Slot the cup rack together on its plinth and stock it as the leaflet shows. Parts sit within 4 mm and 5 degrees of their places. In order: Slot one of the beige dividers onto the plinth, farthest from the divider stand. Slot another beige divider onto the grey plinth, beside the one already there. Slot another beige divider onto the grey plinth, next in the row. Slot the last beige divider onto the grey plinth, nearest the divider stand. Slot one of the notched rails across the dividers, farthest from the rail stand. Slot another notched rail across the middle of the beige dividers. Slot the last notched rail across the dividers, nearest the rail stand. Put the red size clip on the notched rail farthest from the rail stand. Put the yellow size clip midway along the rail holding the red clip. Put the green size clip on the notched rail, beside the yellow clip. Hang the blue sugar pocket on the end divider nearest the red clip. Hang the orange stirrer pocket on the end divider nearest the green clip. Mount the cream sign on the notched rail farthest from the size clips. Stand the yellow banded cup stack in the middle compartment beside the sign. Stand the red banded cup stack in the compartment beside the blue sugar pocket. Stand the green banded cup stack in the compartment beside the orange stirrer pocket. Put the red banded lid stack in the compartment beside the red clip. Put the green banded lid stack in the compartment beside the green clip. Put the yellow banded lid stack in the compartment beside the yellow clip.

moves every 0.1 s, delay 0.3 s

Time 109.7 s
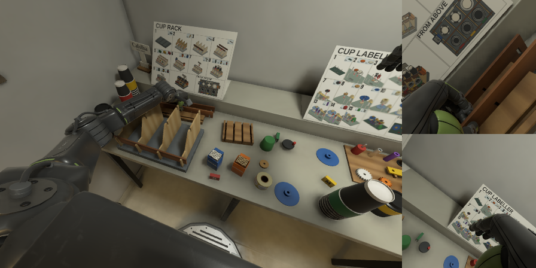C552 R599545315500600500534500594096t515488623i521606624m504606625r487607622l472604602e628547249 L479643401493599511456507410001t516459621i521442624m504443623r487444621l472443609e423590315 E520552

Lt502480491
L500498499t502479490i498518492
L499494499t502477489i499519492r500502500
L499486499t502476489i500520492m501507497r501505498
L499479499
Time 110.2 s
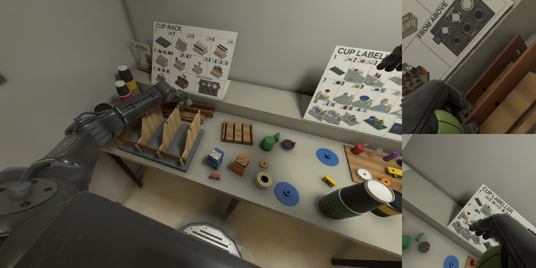C552 R599545315500600500534500594096t515488623i521606624m504606625r487607622l472604602e628547250 L479643401493599511456507410000t516458622i520442625m504444624r487446622l472445609e423590315 E520552

L500475498t502474487i498522491m501508497r501505498l500501500
L500474498t500472485r501504498
L499474498500501500500t500469484
L498473498t501469483i496521490
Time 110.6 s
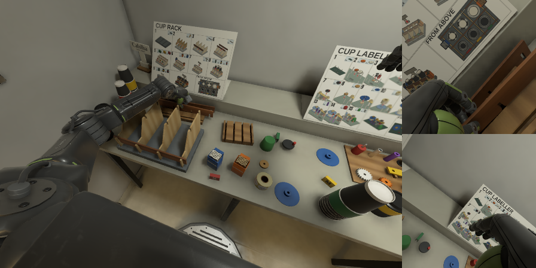C552 R599545315500600500534500594096t515488623i521606624m504606625r487607622l472604602e629547249 L478638401492599511456507410000t518460623i527444625m504445624r487446622l472445609e422588315 E520552

L498467496500502500500t501468482i497522488r500503499
L497461494500502500500
L496455493500503500500
L497452492500503500500i500524489m500508496
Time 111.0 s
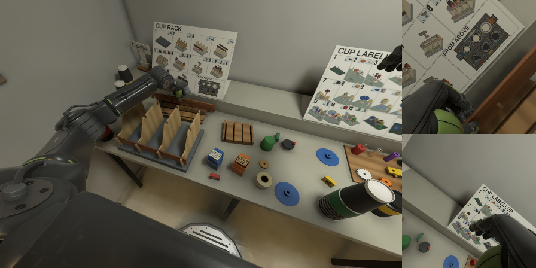C552 R599545315500600500534500594096t515488623i521606624m504606625r487607622l472604602e629547249 L478627400493599511455507411000t517458623i521443626m504445624r488448621l472446609e420585316 E520552

L495452490500503500500e491480503
L494455485500503500500
L488469473500502500500
L484482463
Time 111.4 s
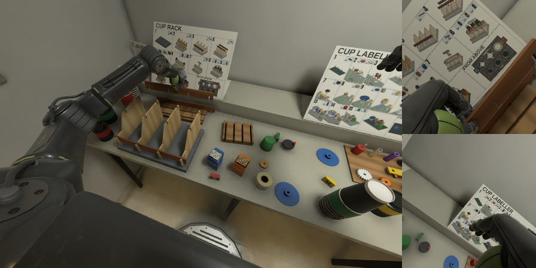C552 R599545315500600500534500594096t515488623i521606624m504606625r487607622l472604602e629547249 L477608397493599512451507413000t516458622i520442625m504445624r488448621l472446609e417578317 E520552

L481493457
L481498456
L481501456499501500500
L481502456t502470483i499525488
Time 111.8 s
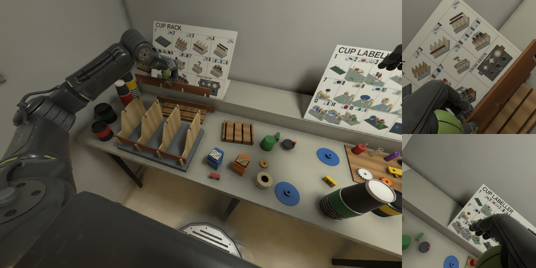C552 R599544315500600500534500594096t515488623i521606624m504606625r487607622l472604602e628547249 L471596385493599513449508414000t516458622i520442626m504445624r488448621l472446609e407572313 E520552

L482501457
L484500460
L487501467
L490504475
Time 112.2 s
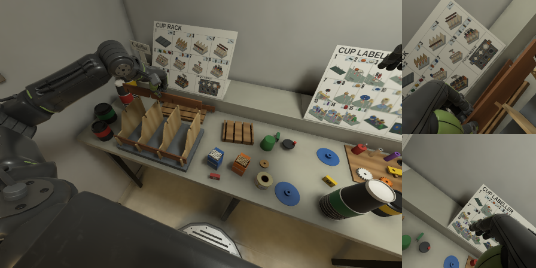C552 R599544315500600500534500594096t515488623i521606624m504606625r487607622l472604602e629547250 L463596367493599513448507415000t516458622i521443626m504445624r488448621l472446609e393567300 E520552

L494509486
L498513494
L499513498
L499508499
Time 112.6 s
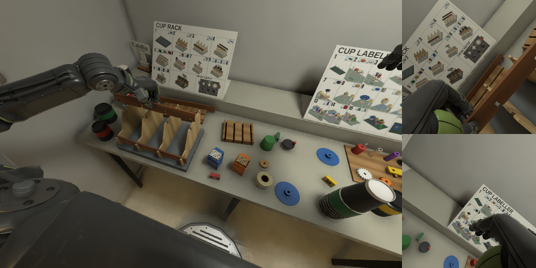C552 R599544316500600500534500594096t515488623i521606624m504606625r487607622l472604602e629547250 L458598355493599512449507415000t517458622i521443626m504445624r487448621l472446609e384558289 E520552

L499503499
Lt501470483r500502500
hold
hold
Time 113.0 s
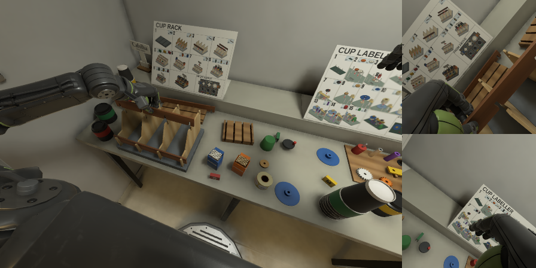C552 R599544316500600500534500594096t515488623i521606624m504606625r487607622l472604602e629547250 L458602354494599512448507415000t517458622i521443626m504445624r487448621l472446609e383557287 E520552

L501500499501500500500
L501501499502500499500
L501502498502501499500
L500502498502501499500
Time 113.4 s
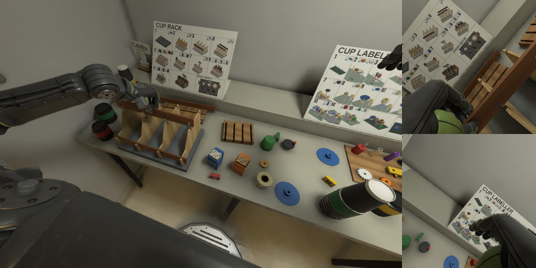C552 R599544316500600500534500594096t515488623i521606624m504606625r487607622l472604602e629547250 L458603354493599512449507415000t516458622i521443626m504445624r487447622l472446609e383557287 E520552

L501503498503501498500
L500503499i498525487r500501499
L500503499502500499500
L500502499502500499500
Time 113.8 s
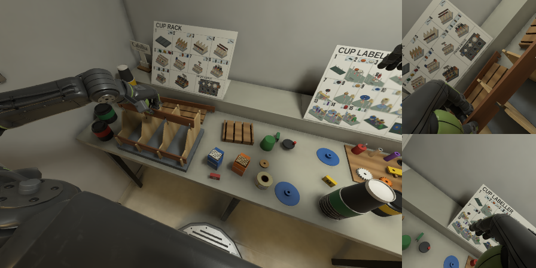C552 R599544316500600500534500594096t515488623i521606624m504606625r487607622l472604602e629547250 L458604354495599515448510415000t516458622i521443626m504445624r487447622l472446609e383557286 E520552

Lt501470483m501509495r501504499
hold
hold
hold
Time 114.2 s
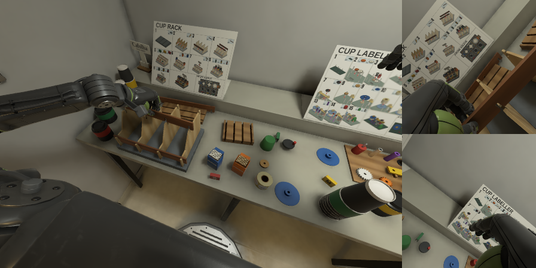C552 R599544316500600500534500594096t515488623i521606624m504606625r487607622l472604602e629547250 L458606354497598518448514416000t516458622i522443625m504445624r487446622l472446609e382555284 E520552

L500499499501499500500r501503499
hold
L500499498500498500500
hold
L501498499501499500500
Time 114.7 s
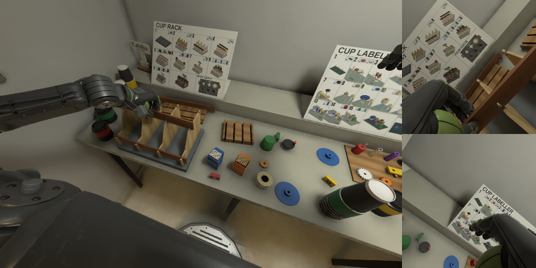C552 R599544316500600500534500594096t515488623i521606624m504606625r487607622l472604602e629547250 L458606354497598519448514416000t516458622i522443625m504445624r487446623l472446609e382555284 E520552

L501499499501499500500
L501499499501498500500
hold
L500499498500499500500
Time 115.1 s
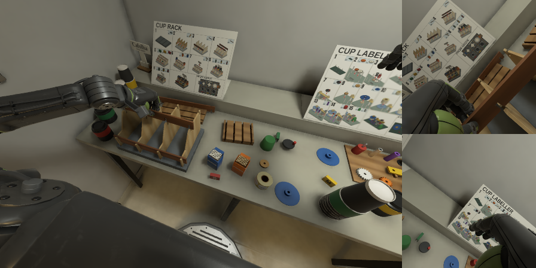C552 R599544316500600500534500594096t515488623i521606624m504606625r487607622l472604602e629547250 L458606354497598519450515415000t516458622i522443625m504445624r488446623l472446609e382555284 E520552

L500499498500499501500
L500499498501498501500
L501498499501499500500
hold
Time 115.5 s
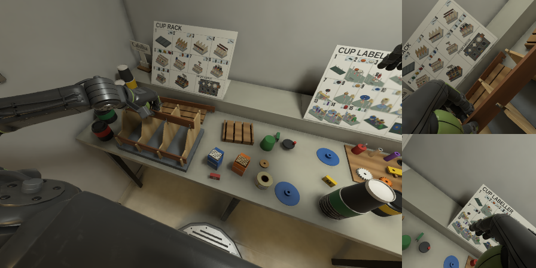C552 R599544316500600500534500594096t515488623i521606624m504606625r487607622l472604602e629547250 L458606354496598520452515414000t516458622i522443625m504445624r488446623l472446609e382556284 E520552

hold
L500499499
L499500499
L499501499500500501500
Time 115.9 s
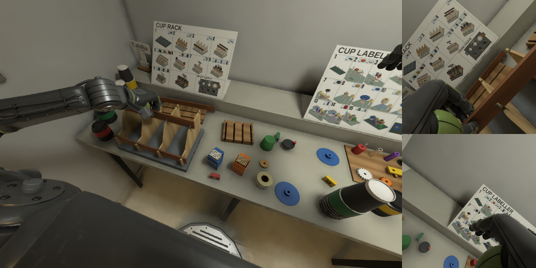C552 R599544316500600500534500594096t515488623i521606624m504606625r487607622l472604602e629547250 L458606354495598520453516413000t516458622i522443625m504445624r488446623l472446609e382556285 E520552

L500502499
L501503498
L500503498
L500503499
L500503499
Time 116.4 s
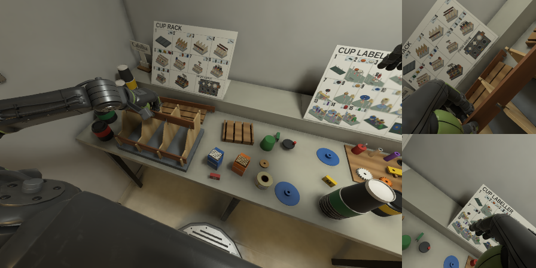C552 R599544316500600500534500594096t515488623i521606624m504606625r487607622l472604602e629547250 L458607354495598520453515413000t516458622i522443625m504445624r488446623l472446609e382556285 E520552

L501503499
L501502498
Lt501471484i497525486r500504498
L500499499
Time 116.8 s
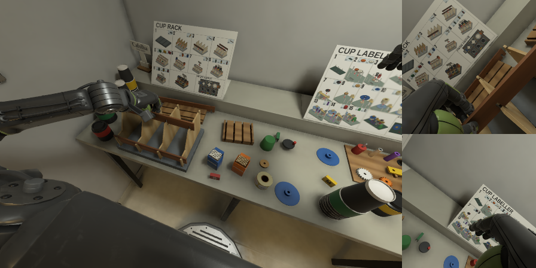C552 R599544316500600500534500594096t515488623i521606624m504606625r487607622l472604602e629547250 L458609354495598520453515413000t516458622i522443625m504445624r488446623l472446609e382557285 E520552

hold
L500499499
hold
L500500499
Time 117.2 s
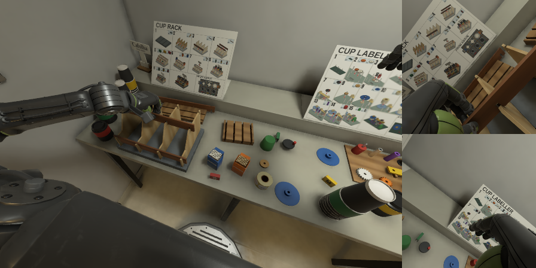C552 R599544316500600500534500594096t515488623i521606624m504606625r487607622l472604602e629547250 L458610354495598520453515413000t516458622i522444625m504445624r487447622l472446609e383557285 E520552

L500501499
L500502499
L500502500
L500503499499500500500
L500503499
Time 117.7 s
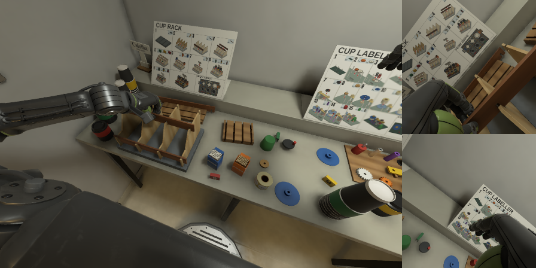C552 R599544316500600500534500594096t515488623i521606624m504606625r487607622l472604602e629547250 L458610354495598520453515413000t516459622i522444625m504445624r487447622l472446609e383557285 E520552

L501503499
L500502499
hold
L500499499
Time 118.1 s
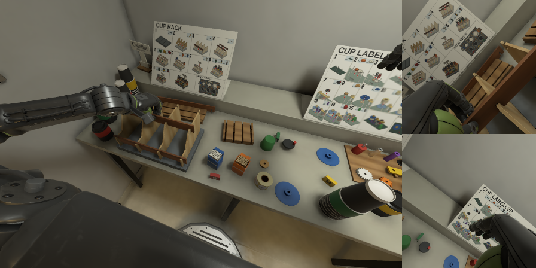C552 R599544316500600500534500594096t515488623i521606624m504606625r487607622l472604602e629547250 L458612354495598519453514413000t516459622i522444625m504445624r487447622l472446609e383558286 E520552

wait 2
L500500499
L500502499
L501503499
L501503499499500500500
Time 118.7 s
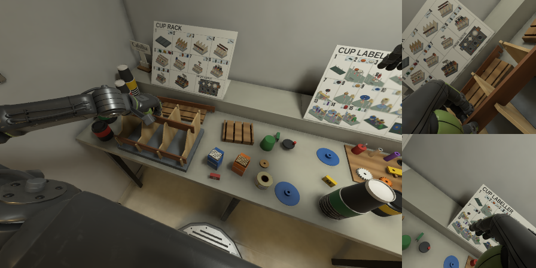C552 R599544316500600500534500594096t515488623i521606624m504606625r487607622l472604602e629547250 L458613354495598519453514413000t516459622i522444625m504445624r487447622l472446609e383558286 E520552

L501503499
L501503499
L501503499
L500503499
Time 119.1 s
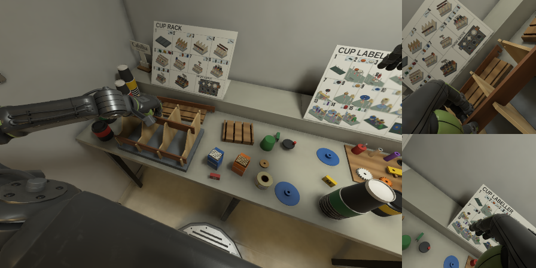C552 R599544316500600500534500594096t515488623i521606624m504606625r487607622l472604602e629547250 L458614354495598518453514413000t516459623i522444625m504445624r487447622l472446609e383559286 E520552

hold
hold
hold
Lt500484493i499513494m500504498r501502499
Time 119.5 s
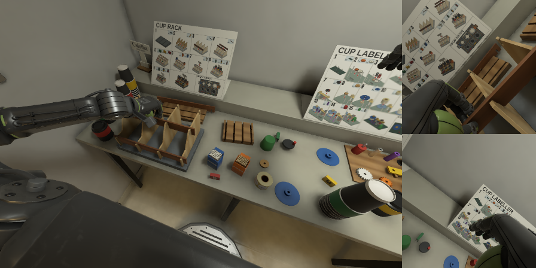C552 R599544316500600500534500594096t515488623i521606624m504606625r487607622l472604602e629547250 L458616354495598518453513413000t516459623i522444625m504445624r487447622l472446609e383560287 E520552

Lt500501500i500501500m500501500r500501500
Lt500502500i500498500m500498500r500498500l500498500
Lt500504500i500496500m500496500r500495500l500495500
Lt499508500i500493500m500492500r499487499l500488500
Lt499510501i499492500m500493501r500489499l500491500
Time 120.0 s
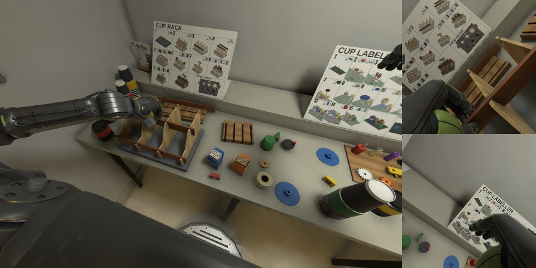C552 R599544316500600500534500594096t515488623i521606624m504606625r487607622l472604602e629547250 L458616354495598518453513413001t516460623i522443625m504445624r487447622l472446609e383560286 E520552

Lt499507501i499496500l500492500
Lr501498500
Lt500501501m500499500
hold
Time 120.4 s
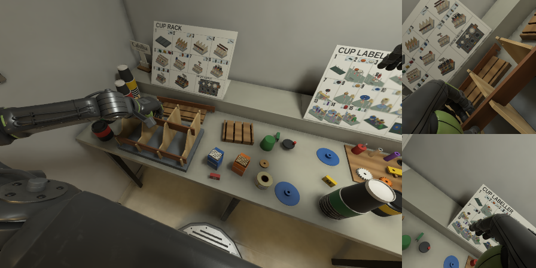C552 R599544316500600500534500594096t515488623i521606624m504606625r487607622l472604602e629547250 L458616354495598518453513413013t516466623i522438625m504439624r487438622l472438609e383560286 E520552

Lr500501500
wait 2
L501496499
L501491499
L501485499
L500482498
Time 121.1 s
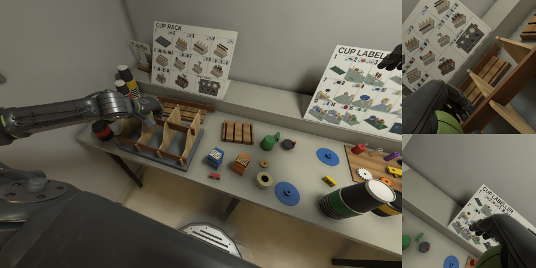C552 R599544316500600500534500594096t515488623i521606624m504606625r487607622l472604602e629547250 L458616354495598518453513413021t515471625i521435625m504435625r488435621l472433609e383560286 E520552

L500485498
L500489499
hold
hold
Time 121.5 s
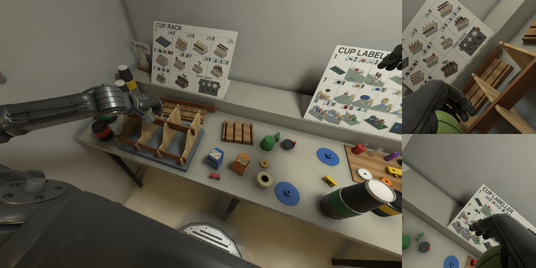C552 R599544316500600500534500594096t515488623i521606624m504606625r487607622l472604602e629547250 L458611354495598518453513413021t515471625i521435625m504435625r488435621l472433609e383558286 E520552

hold
L500496499t500512500i500488500m500488500r500489500l500488500
L500491499t500524500i500476501m500480501r500478500l500477500
L501484499t500534500i500467500m500466500r500467500l498472496
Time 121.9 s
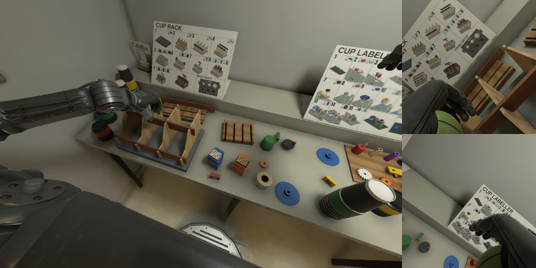C552 R599544316500600500534500594096t515488623i521606624m504606625r487607622l472604602e629547250 L458609354495598518453513413021t515471625i521435625m504435625r488435621l472433609e383558286 E520552

L503480502t500530498i500473499m500471500r500474501l500480494
L508483515498498500500i500485499m500479499r500483499l501486493e511513518
L514489529496496500500t500508498i500493499r500491499
L518496538495495499500i500497499r500494499
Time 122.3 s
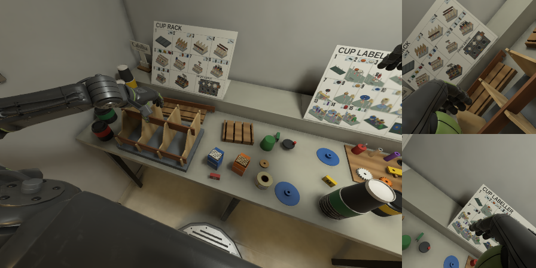C552 R599544316500600500534500594096t515488623i521606624m504606625r487607622l472604602e629547250 L458605354495598518453514413077t515500626i521406626m504408626r487407622l471407608e383557286 E520552

L520500542495494499500l499495497
L520500543495493499500e538521538
L520501542495493499500i500497499
L519505542496494499500
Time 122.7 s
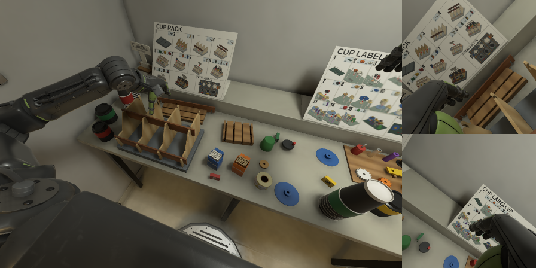C552 R599545316500600500534500594096t515488623i521606624m504606625r487607622l472604602e629548250 L463602365495599513457509410096t515512623i521396625m504394625r487395622l473400604e391567297 E520552

L518511541496495499500
L514523534498496499500
L510533526499497500500
L506538518
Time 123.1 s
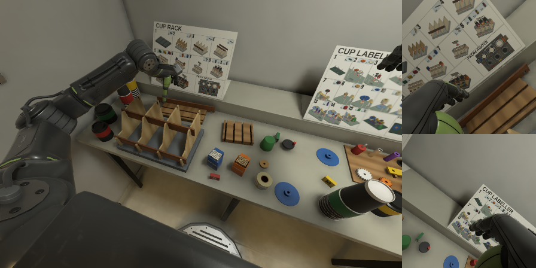C552 R599545315500600500534500594096t515488623i521606624m504606625r487607622l472604602e629547249 L472603383496600504466502406096t515512623i521396625m504394625r487393621l473399604e407574312 E520552

L503537512
L501533508
L501527506
L502521505
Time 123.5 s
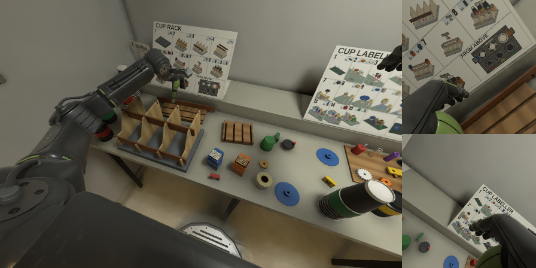C552 R599545315500600500534500594096t515488623i521606624m504606625r487607622l472604602e628547249 L477616395496600499469498405096t515512623i521395625m504394625r487393621l473399604e419580318 E520552

L502517504
L501515503
L501514502
L501511502
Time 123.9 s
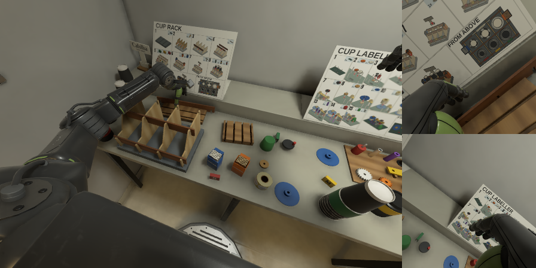C552 R599545315500600500534500594096t515488623i521606624m504606625r487607622l472604602e629547249 L478628399496600500470499405096t515512623i521395625m504394625r487393621l473399604e423584317 E520552

L500508501
hold
hold
L500499499
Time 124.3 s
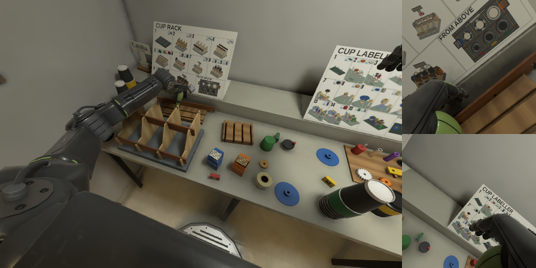C552 R599545315500600500534500594096t515488623i521606624m504606625r487607622l472604602e628547249 L478635401496600500470499405096t515512623i521395625m504394625r487393621l473399604e425587317 E520552

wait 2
L500501499
L500504499e500499500
L500508499500500499500
L500509499
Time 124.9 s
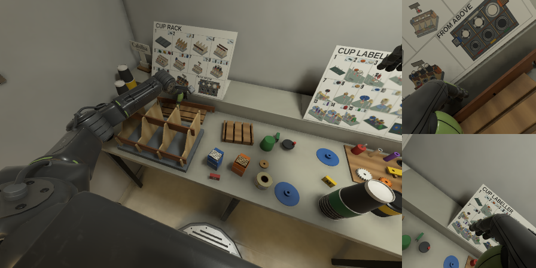C552 R599545315500600500534500594096t515488623i521606624m504606625r487607622l472604602e628547249 L478636401496600500470499405096t515512623i521395625m504394625r487393621l473399604e425587317 E520552

L500511499
L500510499501500500500
L499507498
L499504496
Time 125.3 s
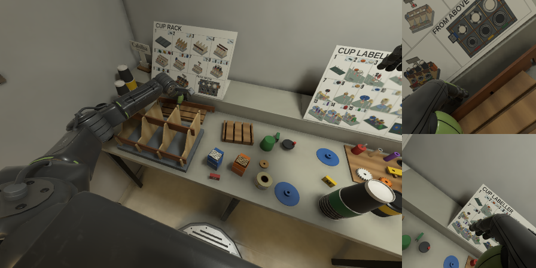C552 R599545315500600500534500594096t515488623i521606624m504606625r487607622l472604602e628547249 L478639401497600500470499405096t515512623i521395625m504394625r487393621l473399604e425587317 E520552

L497502494
L497500493
L497500492
L497499492
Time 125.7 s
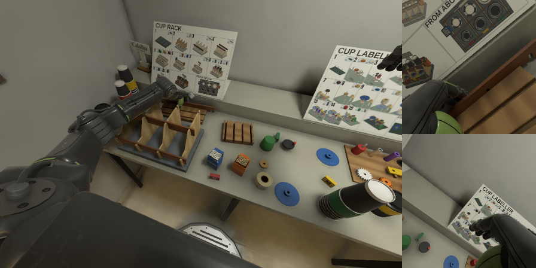C552 R599545315500600500534500594096t515488623i521606624m504606625r487607622l472604602e628547249 L478643400497600501470500405096t515512623i521395625m504394625r487393621l473399604e425589316 E520552

L497499492
L498499493
L498499494
L498499495
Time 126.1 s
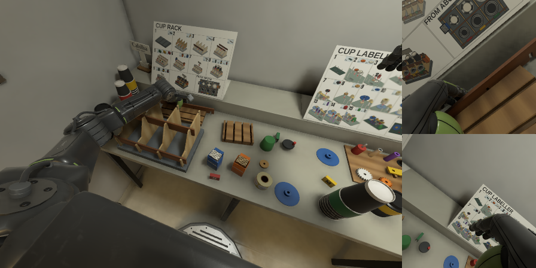C552 R599545315500600500534500594096t515488623i521606624m504606625r487607622l472604602e628547249 L477643398497600501470500405096t515512623i521394624m504394625r487393621l473399604e422589315 E520552

L499499496
hold
hold
hold
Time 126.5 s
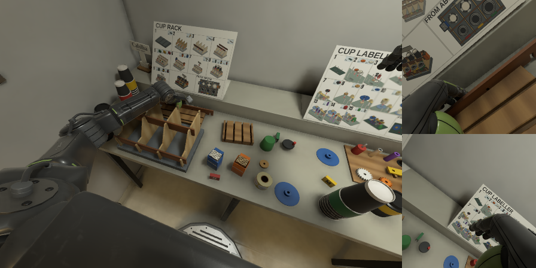C552 R599545315500600500534500594096t515488623i521606624m504606625r487607622l472604602e628547249 L476643395497600501470500405096t515512623i521394624m504394625r487393621l473399604e420590313 E520552

L501497501
L501494502
L501490502
L501486502
L501483501
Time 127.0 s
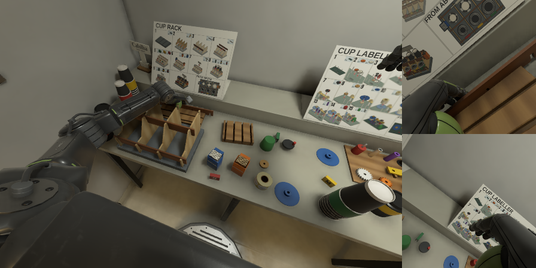C552 R599545315500600500534500594096t515488623i521606624m504606625r487607622l472604602e628547249 L477643395497600501470500405096t515512623i521395624m504394625r487393621l473399604e420590313 E520552

L500483501
L500487500
L500491500
L500495499
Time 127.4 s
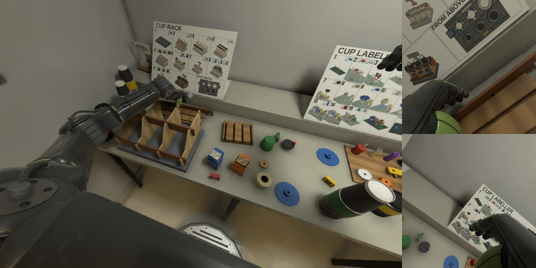C552 R599545315500600500534500594096t515488623i521606624m504606625r487607622l472604602e628547249 L477638396497600501470500405096t515512623i521395625m504394625r487393621l473399604e421588315 E520552

hold
hold
L500499501501500500500t500495501i500505501m500506500r500506500l500506503
L501499503502501500500t500489501i500512501m500512500r500512500l500511505
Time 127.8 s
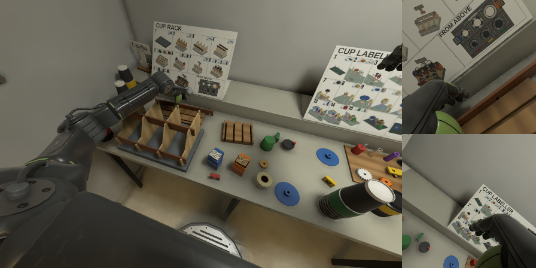C552 R599545315500600500534500594096t515488623i521606624m504606625r487607622l472604602e628547249 L477634397497600501470500405096t515512623i521395625m504394625r487393621l473399604e420587315 E520552

L502499504502502501500t500486501i500511500m500512500r500512500l500511504
L502498505502503501500t500487500i500507499m500512500r500512500l500511502
L502498506503503501500t500488500i500508499m500512500r500512500l500513501
L502498506503502501500t500487500i500511500m500512500r500512500l500512500
L502499506503502501500t500487500i500511500m500512500r500512500l500512500
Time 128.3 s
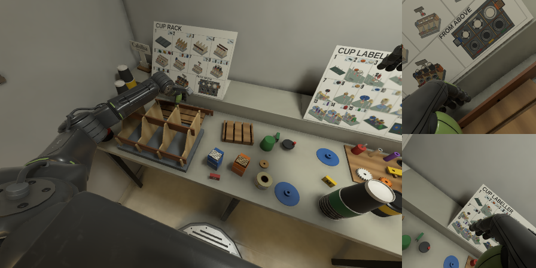C552 R599545315500600500534500594096t515488623i521606624m504606625r487607622l472604602e629547249 L477635398496600503468502405081t515502624i521407626m504405625r487404621l473409609e421587315 E520552

L502499506503503500500t500489500i500512500m500512500r500512500l500511500
L501499506503503500500t500490500i500512500m500512500r500512500l500505500
L501499506503502501500t500491500i500512500m500512500r500512500l500505500
L502499505503502501500t500491500i500506500m500505500r500505500
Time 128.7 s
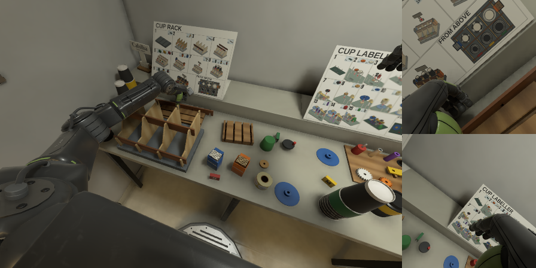C552 R599545315500600500534500594096t515488623i521606624m504606625r487607622l472604602e628547249 L478634401495600507465505407053t515486624i521418626m504419625r487419622l473425609e423587316 E520552

L502498505503503501500t500497500i500506500m500505500r500505500
L501498504503502501500t500496500r500502500
L501499503502502501500t500494498i500505499m500503499
L501499501501501500500t500498500i500501500m500501500
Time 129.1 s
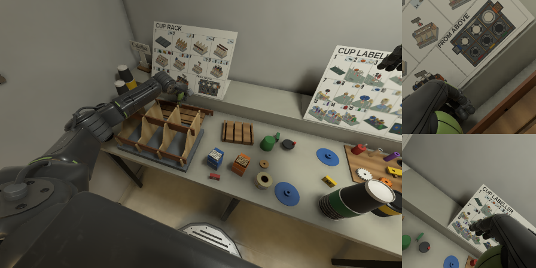C552 R599545315500600500534500594096t515488623i521606624m504606625r487607622l472604602e628547249 L479635404495599511461508408028t515475624i521432626m504433625r487433622l473432609e424587317 E520552

hold
hold
L499499499
Lt500499500i500501500r500503500l500503500
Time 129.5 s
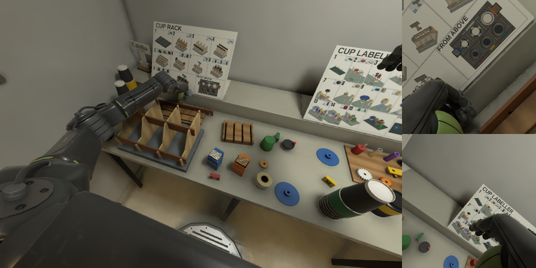C552 R599545315500600500534500594096t515488623i521606624m504606625r487607622l472604602e628547249 L479634406494599514458510410018t515469624i521436625m504436625r487435622l473433609e425587317 E520552

L499501499t501493498i500505499m500502499
L499504499500501500500t500497500i500503500m500503500
L500507499t501491498i500505499m500503499
L500509498501501500500t499501501i501500500m500501500
L499510498501502501500i500499500
L499510498
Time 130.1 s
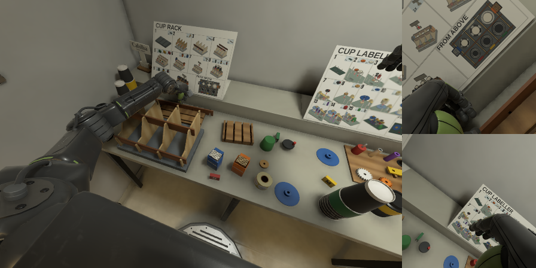C552 R599545315500600500534500594096t515488623i521606624m504606625r487607622l472604602e628547249 L479635406494599514458510410014t516467624i521439625m504437625r487437622l473436609e425587317 E520552

L500510498500502500500
L499510498
L498507498500501500500
L499504499
